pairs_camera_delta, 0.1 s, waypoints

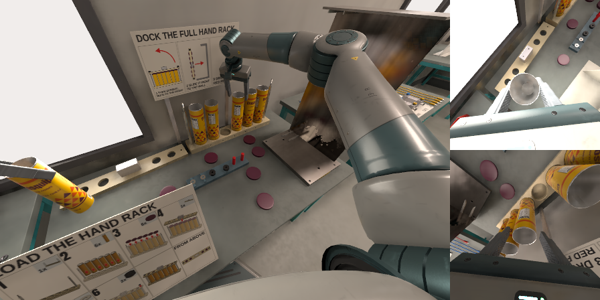R 67 -282 774, 17 38 91, -90 -32 30, 82. L -525 62 422, 12 30 95, 96 19 -18, 62. Base. Camera 625, 0 -68 -73

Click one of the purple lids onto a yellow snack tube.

R: position x=-12 y=+14 z=-60 rotation rx=+0.0 ry=+4.8 rz=+5.2 | L: position x=+58 y=-40 z=+15 rotation rx=-0.3 ry=-0.2 rz=+0.0 grip=-9 | base forward=+0 left=+0 turn_left=+0.0
